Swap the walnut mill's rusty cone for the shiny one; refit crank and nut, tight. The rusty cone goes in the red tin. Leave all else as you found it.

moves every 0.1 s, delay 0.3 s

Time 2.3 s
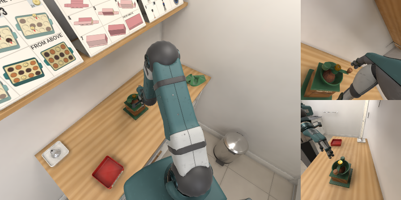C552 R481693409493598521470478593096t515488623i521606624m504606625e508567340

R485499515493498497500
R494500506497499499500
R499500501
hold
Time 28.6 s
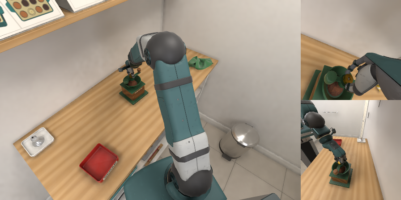C552 R470657423500600500465500594006t506531623i526561625m506544571e508555329

Rt496498500i504503500
Rt499497500i501504500
Rt505493500i495507500
Rt513491500i487508500
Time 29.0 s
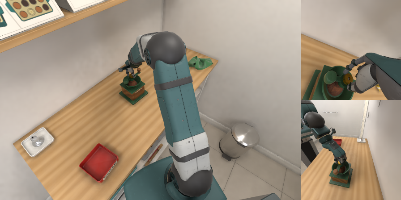C552 R470657423500600500465500594004t500533623i531560625m506544571e508555329

Rt516493500i484506500
Rt512498499i488501500
Rt506507498i495492499
Rt503516496i501484496
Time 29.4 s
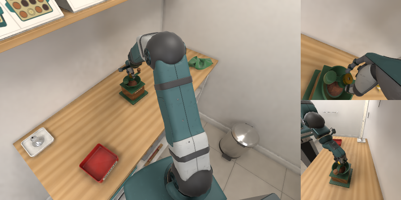C552 R470657423500600500465500594015t508526624i523568625m506544571e508555329

Rt502519496i503481495
Rt497516496i503482495
Rt497516495
Rt497517495i504481494
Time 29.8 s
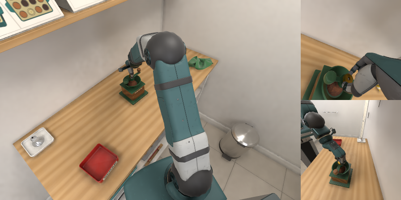C552 R470657423500600500465500594012t517528623i515565625m506544571e508555329

Rt498518495
Rt498519495i504481493
Rt499520495i502480493
Rt501521496i501480494
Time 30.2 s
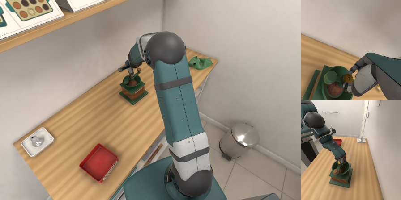C552 R470657423500600500465500594011t512529623i518565625m506544571e508555329

Rt503521496i499481494
Ri496482494
Rt496501500i503500500
Rt495498500i504502500
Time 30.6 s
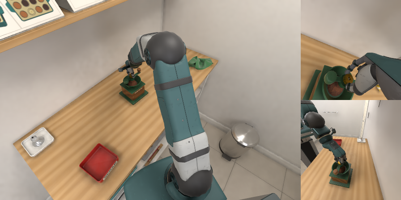C552 R470657423500600500465500594005t504532623i527560625m506544571e508555329

Rt497497500i504503500
Rt502495500i498506500
Rt510492500i490508500
Rt516492500i485508500
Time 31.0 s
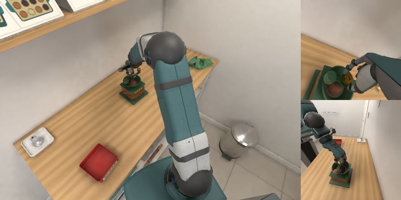C552 R470657423500600500465500594004t499533623i532560625m506544571e508555329

Rt515496500i487504500
Rt509503499i493496499
Rt504513497i499486497
Rt501519495i501481495
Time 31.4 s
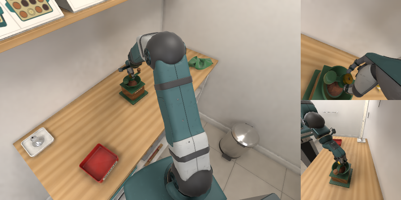C552 R470657423500600500465500594017t511525623i520569625m506544571e508555329

Rt497517496i502482495
Ri503482495
Rt497517495i504482494
Rt497518495i504481494
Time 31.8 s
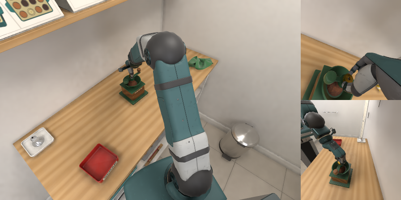C552 R470657423500600500465500594011t517529623i515565625m506544571e508555329

Rt497519495i504481494
Rt499520495i504481494
Rt500521495i503480494
Rt502521496
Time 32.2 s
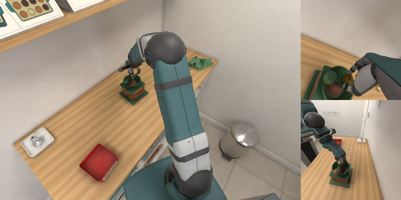C552 R470657423500600500465500594011t512529623i518565625m506544571e508555329

Rt504520496i497481494
Rt496502500i502499500
Rt496499500i504502500
Rt496498500i503504500
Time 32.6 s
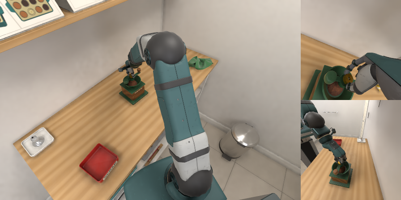C552 R470657423500600500465500594003t504533623i528559625m506544571e508555329

Rt500496500i500505500
Rt507493500i493508500
Rt514491500i486508500
Rt516493500i485506500
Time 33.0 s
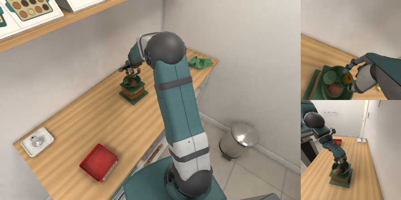C552 R470657423500600500465500594005t499532623i533561625m506544571e508555329

Rt511500499i490499499
Rt505509498i496490498
Rt502517496i501482496
Rt501518496i502481496
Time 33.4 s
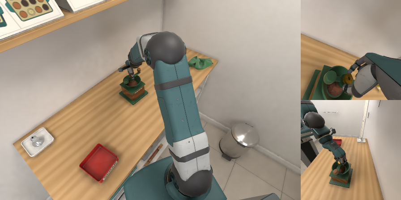C552 R470657423500600500465500594018t514524623i517569625m506544571e508555329

Rt497516496i503482495
Rt497517495i504482494
Rt497518495
Rt498519495i505481494
Rt498520495
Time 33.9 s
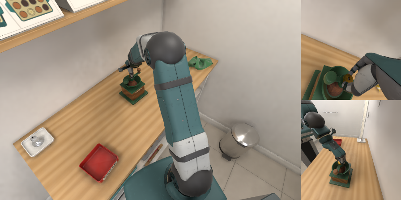C552 R470657423500600500465500594011t516528623i515565625m506544571e508555329

Rt499521495i502481494
Rt501521496i500481494
Rt503521496i498481494
Ri497482494
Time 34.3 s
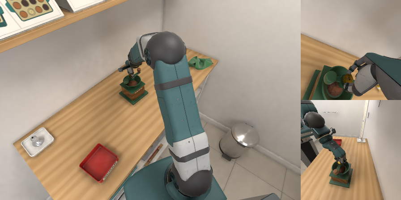C552 R470657423500600500465500594009t509530623i522564625m506544571e508555329

Rt496501500i504500500
Rt495498500i505502500
Rt497496500i503504500
Rt504493500i497507500
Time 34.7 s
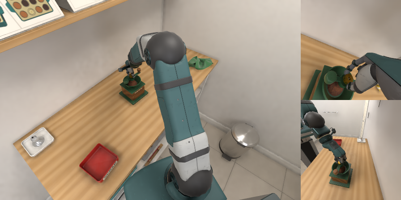C552 R470657423500600500465500594003t502534623i528559625m506544571e508555329

Rt512492500i489508500
Rt517493500i485507500
Rt513497499i487502499
Rt508505499i494494499
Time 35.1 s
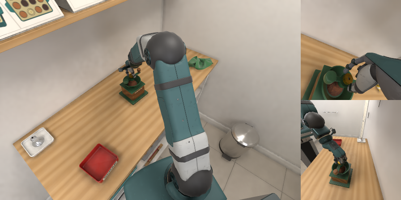C552 R470657423500600500465500594008t500530624i531563625m506544571e508555329

Rt503514497i500485497
Rt501519495i502481495
Rt497517495i503482495
hold
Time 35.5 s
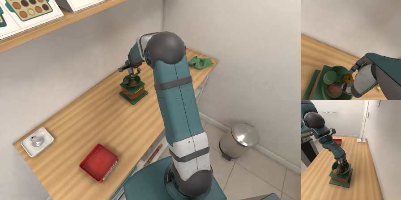C552 R470657423500600500465500594015t517526623i516567625m506544571e508555329

Rt497517495i504482494
Rt498518495
Rt498519495i503481494
Rt499520495i503481494
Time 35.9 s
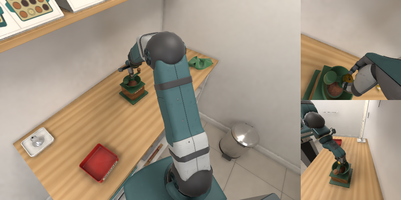C552 R470657423500600500465500594011t515528623i517565625m506544571e508555329

Rt500521496i501481494
Rt502521496i499481494
Rt504520496i496482494
Rt496502500i503499500
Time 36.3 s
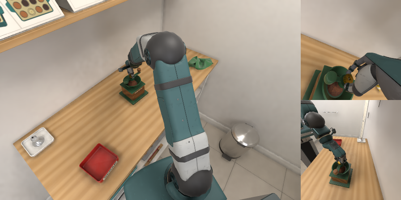C552 R470657423500600500465500594008t508530623i524563625m506544571e508555329

Rt495499500i504502500
Rt496498500i504503500
Rt501495500i500505500
Rt509492500i492508500
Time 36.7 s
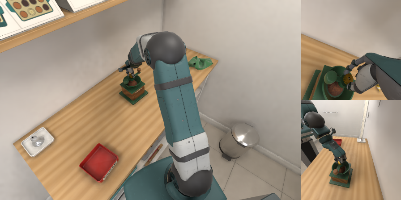C552 R470657423500600500465500594003t502534623i529559625m506544571e508555329

Rt515492500i485508500
Rt516494500i485505500
Rt510501499i491498499
Rt505511498i498488498
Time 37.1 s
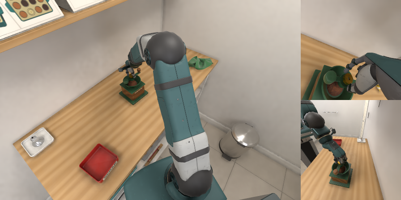C552 R470657423500600500465500594011t502529624i529565625m506544571e508555329

Rt502518496i502481496
Rt497517495i503481495
hold
Rt497517495i503482494
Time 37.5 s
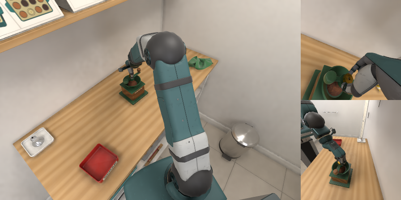C552 R470657423500600500465500594013t517527623i515566625m506544571e508555329

Rt498518495i504482494
Rt498519495i504481494
Rt498520495i503481494
Rt499521495i501480493
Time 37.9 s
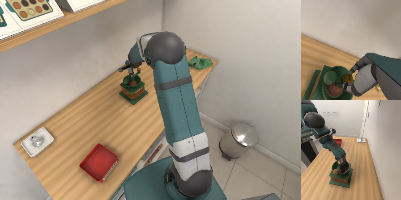C552 R470657423500600500465500594011t514529623i516565625m506544571e508555329

Rt501521496i500481494
Rt504521496i499481494
Rt496503500i504497500
Rt496500500i504501500
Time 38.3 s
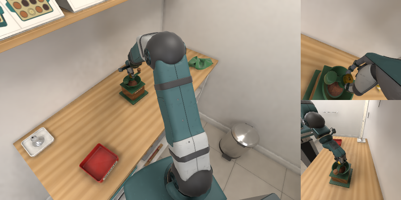C552 R470657423500600500465500594008t507531623i524562625m506544571e508555329

Rt495498500i503503500
Rt499497500i501504500
Rt506493500i495507500
Rt513491500i488508500
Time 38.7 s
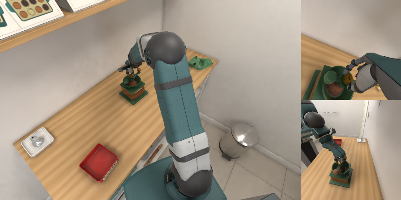C552 R470657423500600500465500594004t501533624i531559625m506544571e508555329

Rt516493500i484507500
Rt512498499i488501499
Rt507508498i495492498
Rt503516496i501484496
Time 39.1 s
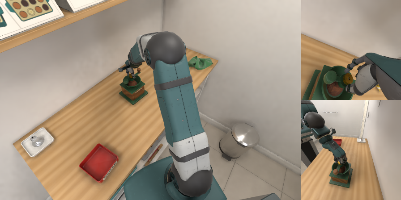C552 R470657423500600500465500594013t505527624i526566625m506544571e508555329

Rt501519496i502481496
Rt497516496i503482496
Rt497516496i504482495
Rt497517495i504481494
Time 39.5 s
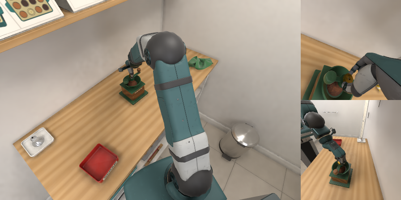C552 R470657423500600500465500594012t517528623i515566624m506544571e508555329

Rt498518494i504481493
Rt498520495i503481493
Rt499521495i503481493
Rt501521496i501481494
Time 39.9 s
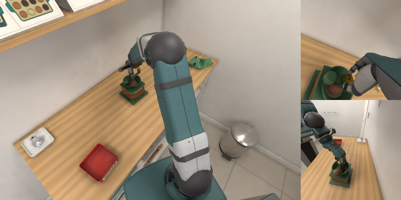C552 R470657423500600500465500594011t513528623i518565625m506544571e508555329

Rt503521496i498481494
hold
Rt496501500i503500500
Rt495498500i505502500
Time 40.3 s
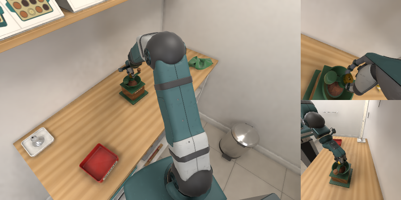C552 R470657423500600500465500594005t505532623i527561625m506544571e508555329

Ri504503500
Rt502494500i498506500
Rt511492500i491508500
Rt516492500i485507500
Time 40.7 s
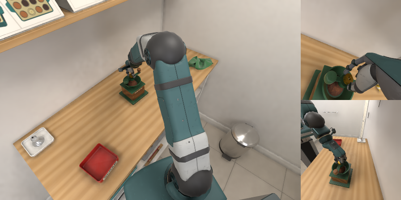C552 R470657423500600500465500594004t500533623i531560625m506544571e508555329

Rt515496500i486503500
Rt509503499i492496499
Rt504513497i499487497
Rt501519495i502481495
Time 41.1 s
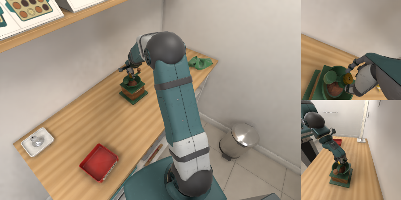C552 R470657423500600500465500594016t509526624i523568625m506544571e508555329

Rt497517495i503481495
hold
Rt497517495i504482494
Rt498518495i504482494
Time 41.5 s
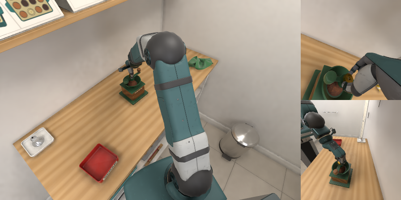C552 R470657423500600500465500594011t517528623i515565625m506544571e508555329

Rt498519495i504481494
Rt499520495i503481494
Rt500521496i501480494
Rt502521496i499481494
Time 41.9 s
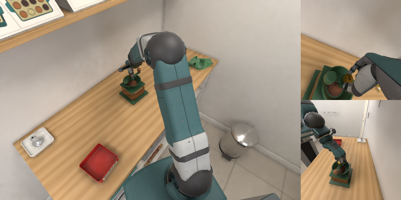C552 R470657423500600500465500594011t512529623i519565625m506544571e508555329

Rt504521496i497482494
Rt496503500i503498500
Rt496500500i505501500
Rt496498500i505503500
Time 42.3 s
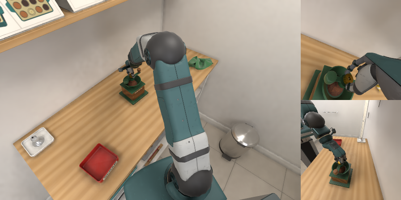C552 R470657423500600500465500594005t505532623i527560625m506544571e508555329

Rt500496500i501505500
Rt507493500i493508500
Rt514492500i486508500
Rt516494500i484505500
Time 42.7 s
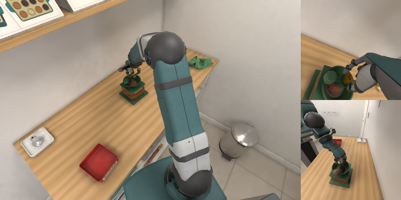C552 R470657423500600500465500594005t499533624i532560625m506544571e508555329

Rt511499499i490499499
Rt505509498i496490498
Rt502517496i501482496
Rt501518495i502481495
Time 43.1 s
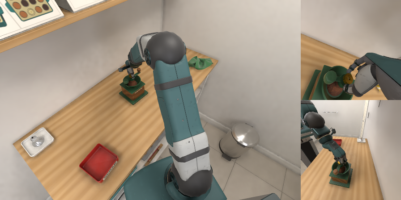C552 R470657423500600500465500594017t512525624i520569625m506544571e508555329

Rt497516495i503482494
Rt497517495i504482494
Rt497517495i505482494
Rt498519495i505481494
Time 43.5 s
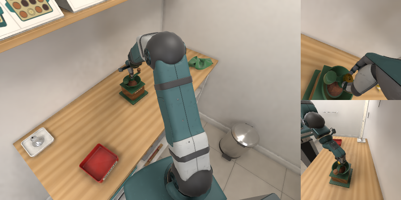C552 R470657423500600500465500594011t517528623i515565625m506544571e508555329

Rt498520495
Rt499520496i501481494
Rt502521496i500481494
Ri499481494
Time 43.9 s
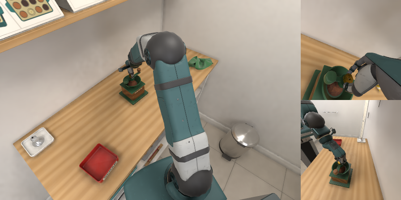C552 R470657423500600500465500594010t511529623i520564625m506544571e508555329

Rt505520496i496482494
Rt496501500i504500500
Rt495498500i505503500
Rt497497500i503504500
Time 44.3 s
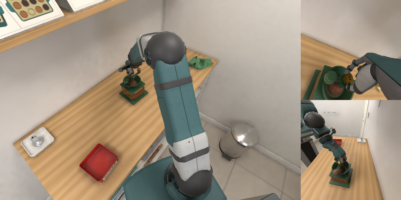C552 R470657423500600500465500594004t504533623i528559625m506544571e508555329

Rt504494500i497507500
Rt512491500i489508500
Rt516492500i484507500
Rt513497499i487503500
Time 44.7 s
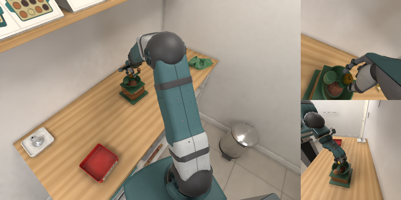C552 R470657423500600500465500594005t499532623i533561625m506544571e508555329

Rt507505499i493494499
Rt503514497i500485497
Rt501519495i502481495
Rt497517496i503482495
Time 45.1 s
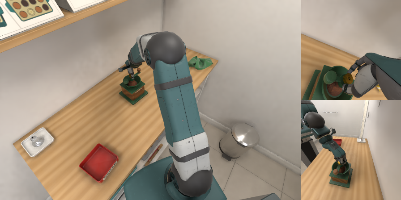C552 R470657423500600500465500594018t514524623i517569625m506544571e508555329

Rt497516495
Rt497517495i504482494
Rt498518495i504481494
Rt498519495i504481494
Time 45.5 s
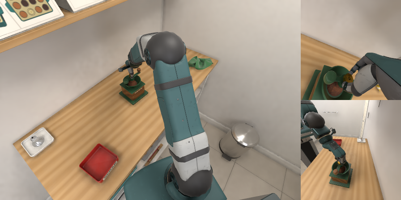C552 R470657423500600500465500594011t516529623i515565625m506544571e508555329

Rt499520495i503480494
Rt501521496i502480494
Rt503521496
Rt505521496i497481494
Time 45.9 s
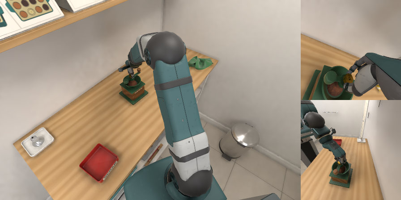C552 R470657423500600500465500594010t510529623i520564625m506544571e508555329

Rt497502500i503499500
Rt495499500i504502500
Rt496497500i503504500
Rt501495500i499506500
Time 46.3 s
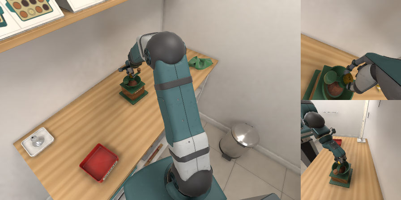C552 R470657423500600500465500594002t503534623i529559625m506544571e508555329

Rt509492500i492508500
Rt516492500i486508500
Rt515494500i485505500
Rt510501499i491498499
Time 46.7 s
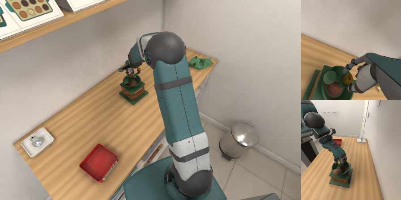C552 R470657423500600500465500594007t499531623i532562625m506544571e508555329

Rt504511497i497488497
Rt502518496i502481496
Rt497517495i503481495
hold
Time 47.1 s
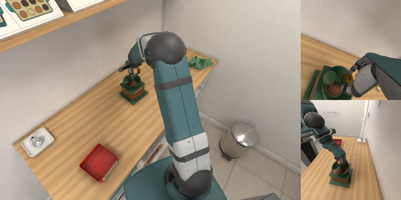C552 R470657423500600500465500594017t516524623i516569625m506544571e508555329

Rt497517495i503482494
Rt498518495i504482494
Rt498519495i504481494
Rt499520495i504481494
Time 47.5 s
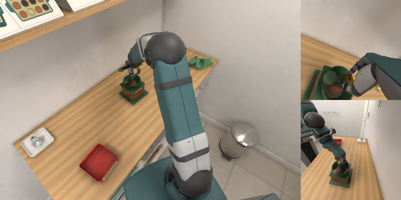C552 R470657423500600500465500594011t515528623i516565625m506544571e508555329

Rt500521496i502480494
Rt501521496
Rt504520496i497482494
Rt497503500i503498500
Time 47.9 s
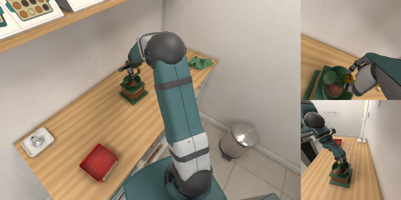C552 R470657423500600500465500594009t509530623i523563625m506544571e508555329

Rt496500500i504501500
Rt495498500i504503500
Rt498497500i501504500
Rt506493500i495507500
